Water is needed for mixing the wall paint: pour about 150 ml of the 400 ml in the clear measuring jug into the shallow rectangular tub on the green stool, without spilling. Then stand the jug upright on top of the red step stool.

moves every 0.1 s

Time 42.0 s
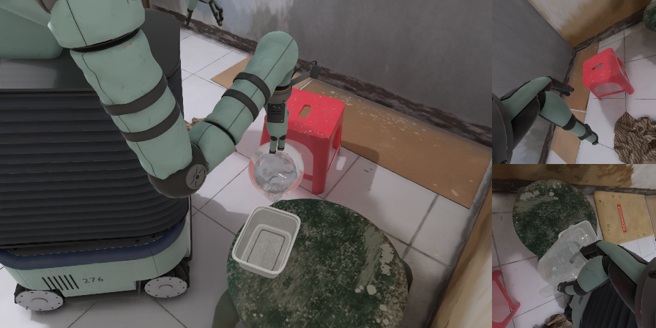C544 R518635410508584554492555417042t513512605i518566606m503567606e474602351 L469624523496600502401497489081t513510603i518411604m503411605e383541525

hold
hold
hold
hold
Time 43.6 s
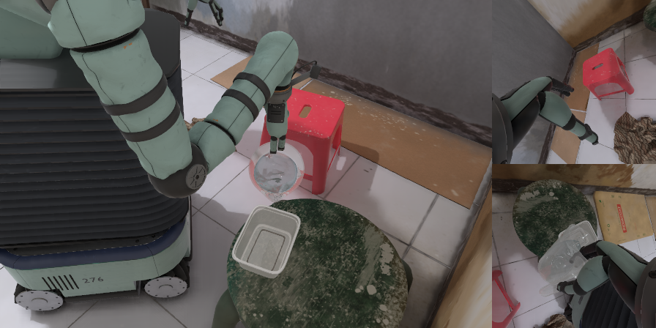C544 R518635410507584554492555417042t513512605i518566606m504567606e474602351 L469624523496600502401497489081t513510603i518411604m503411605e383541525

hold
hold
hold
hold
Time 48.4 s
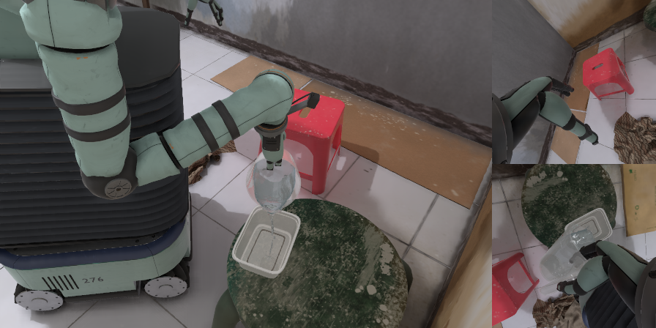C544 R516636403511559580495581441042t514512605i518566606m504567606e448604352 L469624523496600501401497489081t513510603i518411604m503411605e383541525

R499500493506500499500
R499498495504500499500
R499497496503500499500
hold
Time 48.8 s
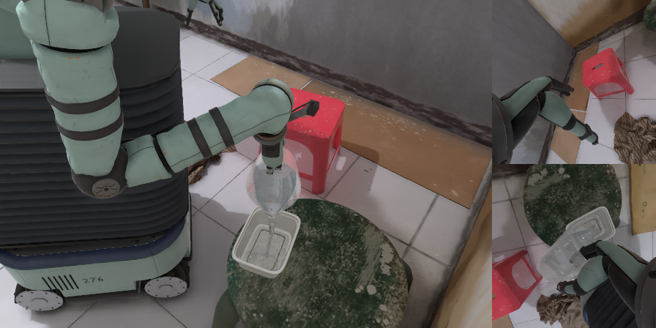C544 R516637401512554583496584446042t514512605i518566606m504567606e444604352 L469624523496600501401497489081t513510603i518411604m503411605e383541525

R499497499
hold
R499497499501500500500
hold
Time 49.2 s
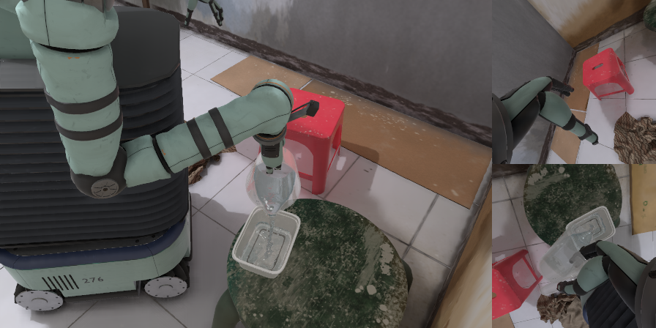C544 R516636401512553584496584447042t514512605i518566606m504567606e444604352 L469624523496600502401497489081t513510603i518411604m503411605e383541525

R500498499
hold
hold
hold
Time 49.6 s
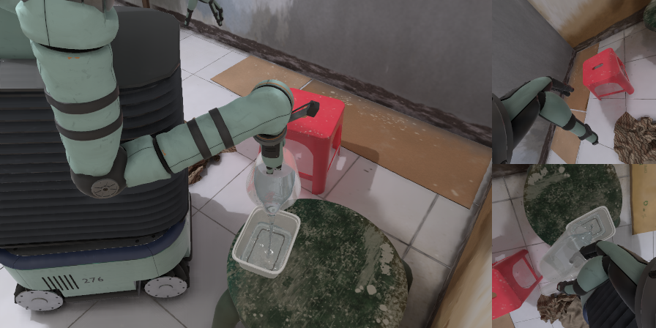C544 R516636401512553584496584447042t514512605i518566606m504567606e444604352 L469624523496600502401497489081t513510603i518411604m503411605e383541525

hold
hold
hold
hold
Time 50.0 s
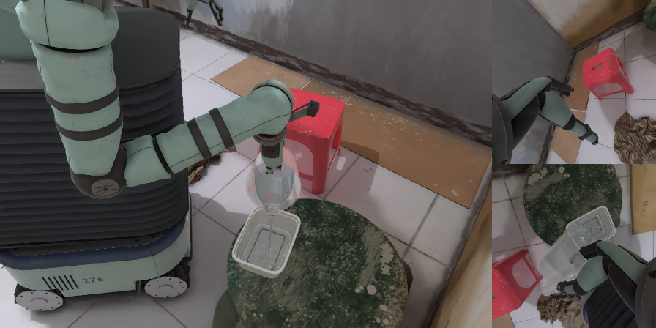C544 R516636401512553584496584447042t514512605i518566606m504567606e444604352 L469624523496600502401497489081t513510603i518411604m503411605e383541525

hold
hold
hold
hold
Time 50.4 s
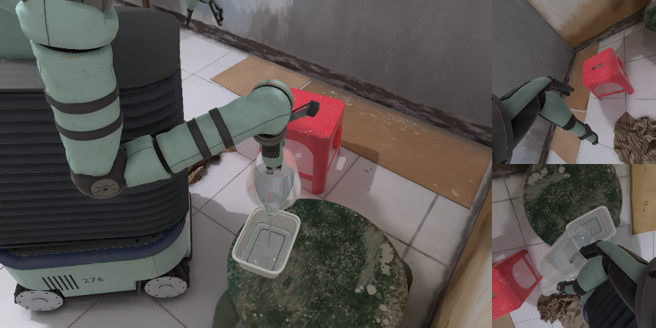C544 R516636401512553584496584447042t514512605i518566606m504567606e444604352 L469624523496600502401497489081t513510603i518411604m503411605e383541525

hold
hold
hold
hold
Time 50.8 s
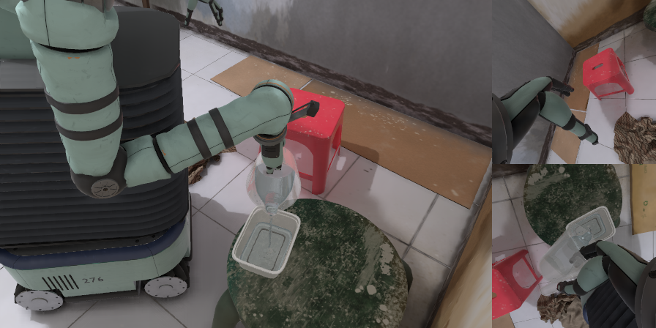C544 R516636401512553584496584447042t514512605i518566606m504567606e444604352 L469624523496600502401497489081t513510603i518411604m503411605e383541525

R499498500
hold
hold
hold
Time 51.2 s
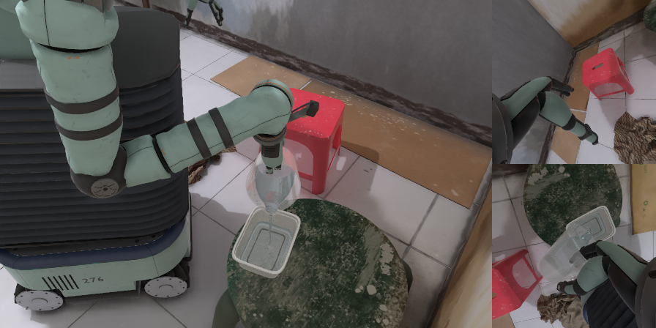C544 R516636401512553584496584447042t514512605i518566606m504567606e444604352 L469624523496600502401497489081t513510603i518411604m503411605e383541525

hold
hold
hold
hold
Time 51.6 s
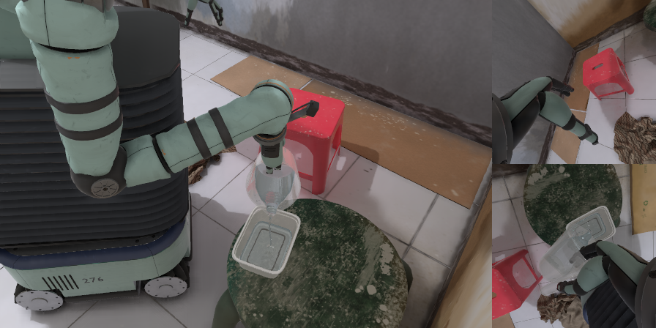C544 R516636401512553584496584447042t514512605i518566606m504567606e444604352 L469624523496600502401497489081t513510603i518411604m503411605e383541525

R500497504496500500500
R501496510491500501500
R501495515487500502500
R502493517485500502500
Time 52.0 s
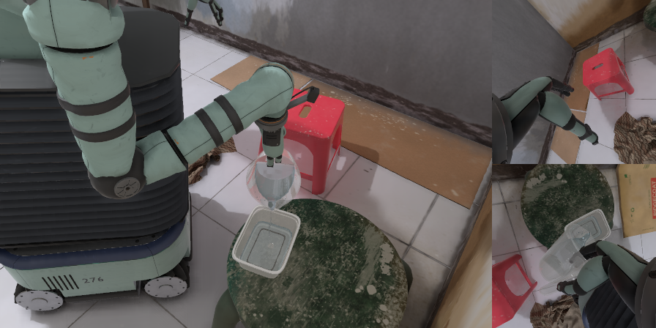C544 R517636406510566574494575434042t514512605i518566606m504567606e451604352 L469624523496600502401497489081t513510603i518411604m503411605e383541525

R502491518484500502500
R502490518483499501500e554494497
R503490517484496501500e561489496
R505491515486493501500t500525494i499482496m499487496e559485502
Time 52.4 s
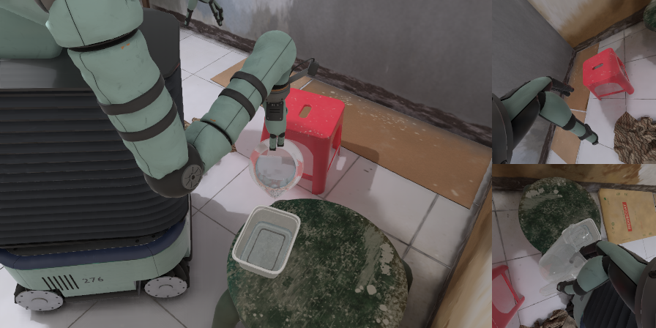C544 R518634413507583556495556417042t514512605i518566606m504567606e473602351 L469624523496600502401497489081t513510603i518411604m503411605e383541525

R506493516487491501500e553483509
R507494517487489501500
R507495517487488501500
R507496516488487500500
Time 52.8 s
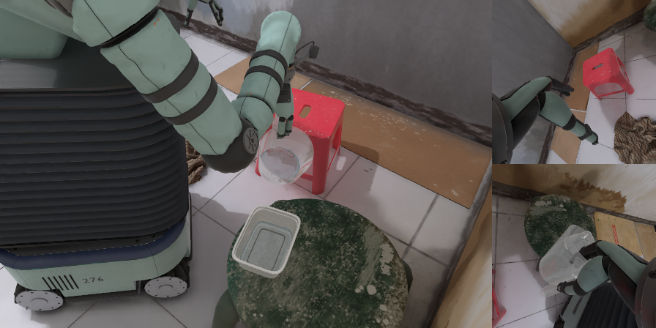C544 R521633420499592538509538408042t513511605i518565605m503566605e494594356 L469624523496600502401497489081t513510603i518411604m503411605e382541525

R507498516488486499500
R506499516488486498500
R504500516489485497500e517483527
R503501515489484496500e513485526
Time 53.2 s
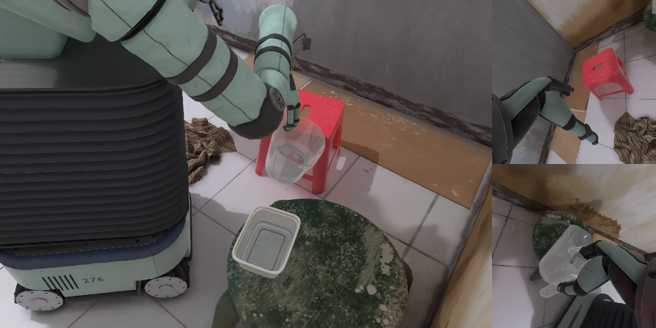C544 R523635425495597522528523407042t513511604i518565605m503566605e504586367 L469624523496600502401497489081t513510603i518411604m503411605e382541525

R502502514489485496500e506488525
R501503512490485496500e501492523
R499504510491485495500e498495519
R497505509492486494500e496497517
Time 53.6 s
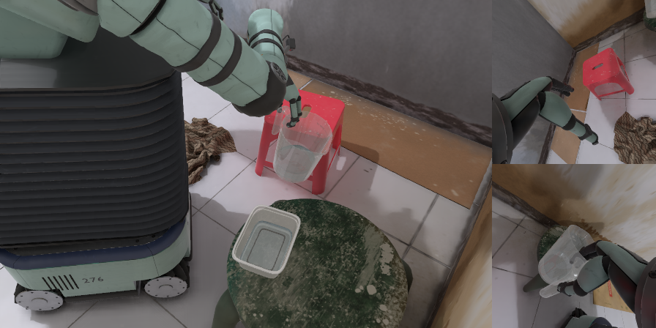C544 R524638430499600504552504415042t513511604i517565605m503566605e505582377 L469624523496600502401497489081t513510603i518411604m503411605e382541525

R497505508492486494500
R496505506492487494500
R495506504493488494500
R494506503494489494500t502527494m501489497
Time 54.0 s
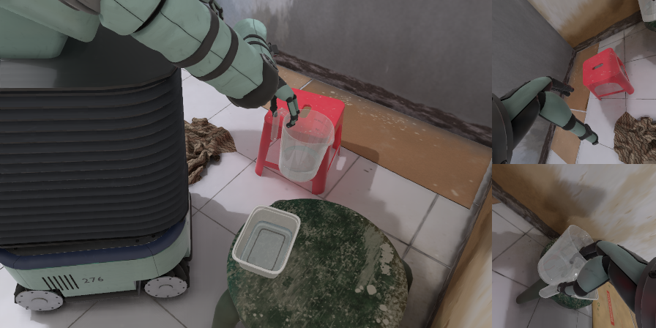C544 R523642432507600493568490427042t513511604i517565606m503566605e502582382 L469624523496600502401497489081t513510603i518411604m503411605e382541525

R493506501495490494500
R492505501495492495500
hold
R498498500499499498500
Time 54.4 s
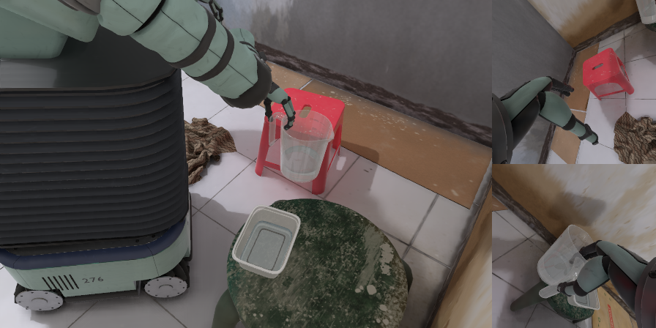C544 R521644433513599489573483434042t513511604i518565606m504566605e500583384 L469624523496600501401497489081t513510603i518411604m503411605e382541525

hold
R499497499499500499500
hold
hold
